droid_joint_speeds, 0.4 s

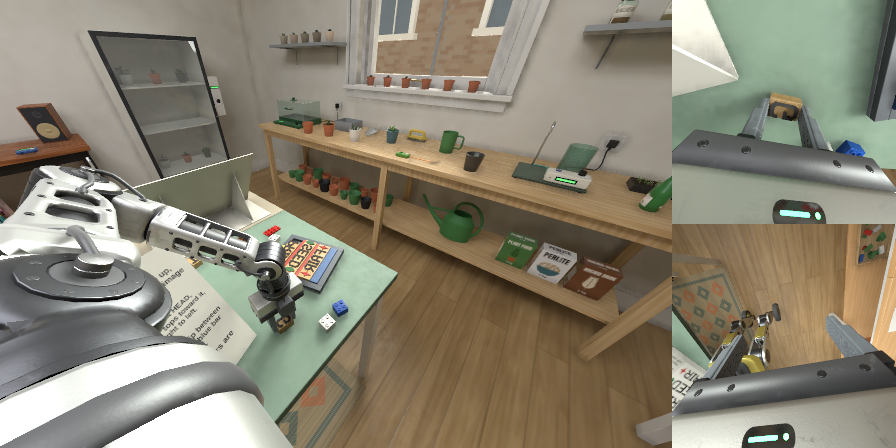R joints -3 115 31 113 -56 103 -146, 312 -345 1241, 0 0 -100, 0 -100 0, 110. L joints 48 86 -88 123 -117 59 127, 262 360 846, 0 0 -100, 99 -14 -1, 41. Torso joints 485. Base. Head 40 36. Camera 107 56 1374, 62 52 -59, 64 -77 0

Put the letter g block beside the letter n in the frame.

[0.00, 0.00, 0.00, 0.00, 0.00, 0.00, 0.00, 0.00, 0.02, 0.03, 0.03, 0.04, 0.03, 0.04, -0.01, 0.99, 0.000, 0.000, 0.000, 0.000, 0.00, 0.00]
